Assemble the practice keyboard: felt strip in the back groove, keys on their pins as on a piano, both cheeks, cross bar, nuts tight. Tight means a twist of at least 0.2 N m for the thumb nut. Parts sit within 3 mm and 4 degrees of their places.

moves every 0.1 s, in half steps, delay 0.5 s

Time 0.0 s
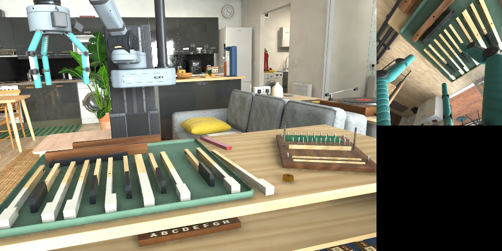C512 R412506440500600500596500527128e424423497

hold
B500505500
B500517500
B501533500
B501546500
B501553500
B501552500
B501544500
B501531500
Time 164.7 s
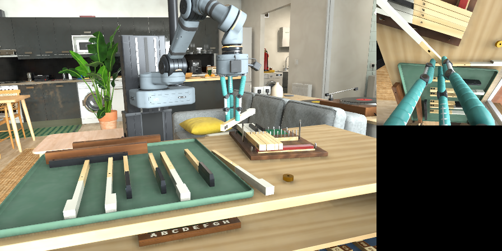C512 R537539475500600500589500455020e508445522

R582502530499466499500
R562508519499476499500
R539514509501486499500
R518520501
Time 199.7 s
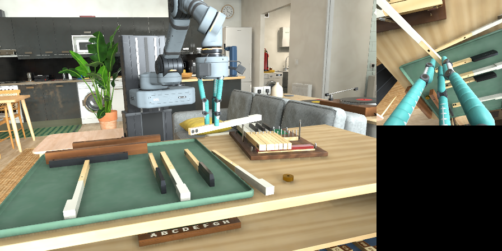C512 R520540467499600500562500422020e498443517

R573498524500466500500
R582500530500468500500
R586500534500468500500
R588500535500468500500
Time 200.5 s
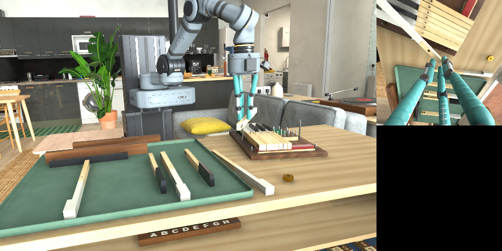C512 R550538477500600500595500469020e515448522

R564506522499476499500
R543512513499488499500
R523520502500496497500
R511528500501498499500
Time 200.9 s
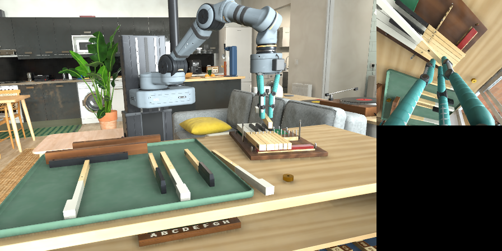C512 R569539483500600500600500493020e527457523

R503530500
R500526500
R500520500
R499512499
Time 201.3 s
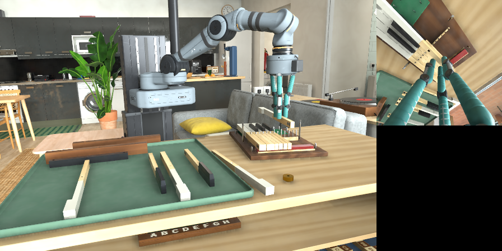C512 R580542486500600500600500505020e535465525

hold
hold
hold
hold
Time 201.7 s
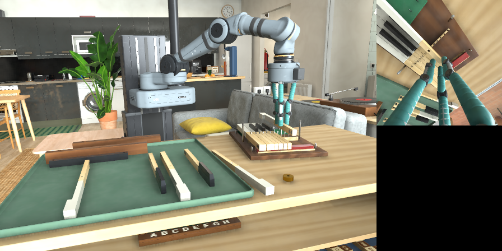C512 R580548486500600500600500505020e535467524

R500502500
hold
R501504499
R501504499
R501504499
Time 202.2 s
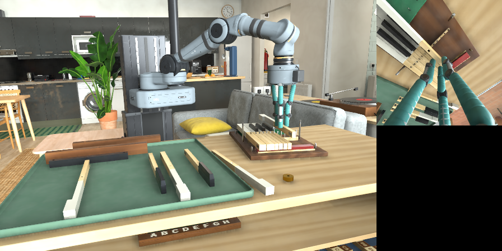C512 R580548486500600500600500505020e535466524

R500504500
R500504500
R501504499
R500506497
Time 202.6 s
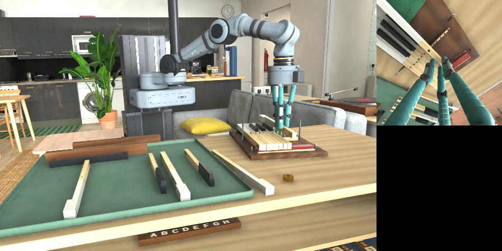C512 R580549486500600500600500505020e536467524

R499506499
R500504500
R503504500
hold
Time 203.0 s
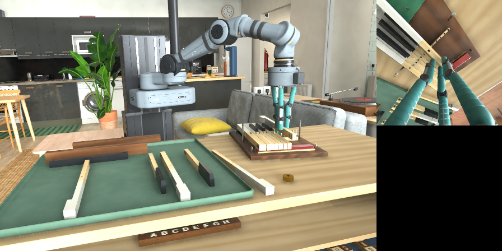C512 R580550486500600500600500505020e536468523

R501504501
hold
hold
hold
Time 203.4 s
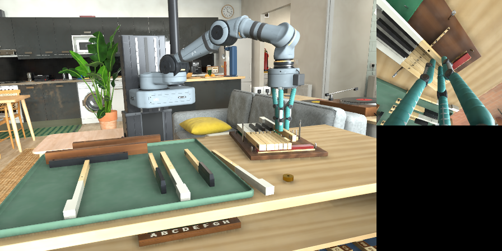C512 R580551485500600500600500505020e536469523

R503502500497500500500
R503504500
R501506501496502499500
R501508501496502499500
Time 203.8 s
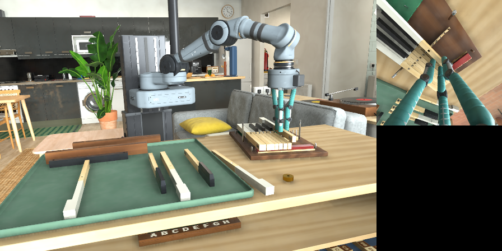C512 R580552486500600500600500505020e536468523

R501506501496500499500
R501508501496500499500
R501506501
R501504501
